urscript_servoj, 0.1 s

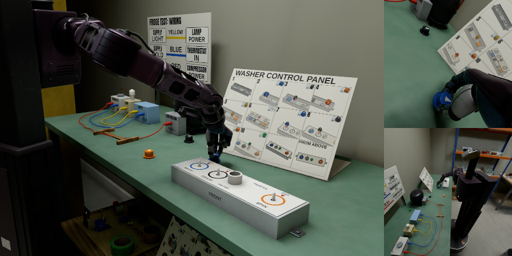R joints 97 125 -124 100 107 -36 -43, 204 -519 39, -7 2 -100, 100 8 -6, 20, tips 13 23 104, 20 55 105, 5 56 105, -8 34 49, -18 34 44. Torso joints 709. Base. Camera -641 -969 380, 82 51 -26, 53 -85 0
servoj([1.6955, 2.1773, -2.1609, 1.7381, 1.8605, -0.6308, -0.7502])
rq_move(192)
set_thumb([0.013, 0.023, 0.104])
set_index([0.020, 0.055, 0.105])
set_middle([0.005, 0.056, 0.105])
set_ring([-0.008, 0.034, 0.049])
set_little([-0.018, 0.034, 0.044])
set_torso([0.709])
set_base([0.000, 0.000, 0.0000])

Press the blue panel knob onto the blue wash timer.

servoj([1.7317, 2.2228, -2.0617, 1.6639, 1.9946, -0.9066, -1.0907])
rq_move(239)
set_thumb([0.015, 0.046, 0.096])
set_index([0.018, 0.044, 0.102])
set_middle([0.005, 0.045, 0.101])
set_ring([-0.008, 0.035, 0.048])
set_little([-0.018, 0.035, 0.043])
